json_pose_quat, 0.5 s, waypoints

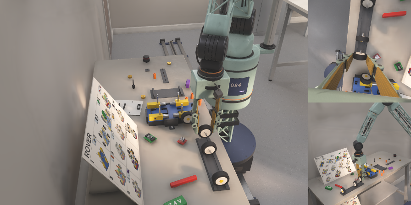R 624 -325 78, -1 0 -100, 2 -100 0, 56. Base. Camera 1445 -586 798, -81 6 -58, 9 100 -3
{"arm": {"position": [0.624, -0.325, 0.078], "rotation": [0.000, -1.000, -0.010, 0.003], "gripper": 0.056}, "base": [0.000, 0.000, 0.000]}

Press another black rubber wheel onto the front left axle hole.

{"arm": {"position": [0.461, -0.356, 0.165], "rotation": [0.001, -1.000, -0.010, 0.002], "gripper": 0.044}}
